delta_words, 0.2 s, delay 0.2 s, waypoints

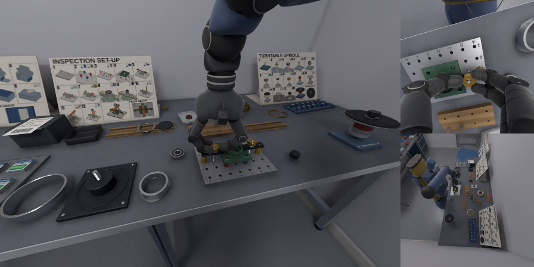R 44 257 297, 0 100 0, -100 0 9, 14, tips 0 -19 158, 15 16 160, -15 18 160. Base. Head -3 34. Camera 317, 0 56 83, 100 0 0

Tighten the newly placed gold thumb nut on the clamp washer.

R right 0 cw 6 close 13t500505499i500496497m500493497 B500500500
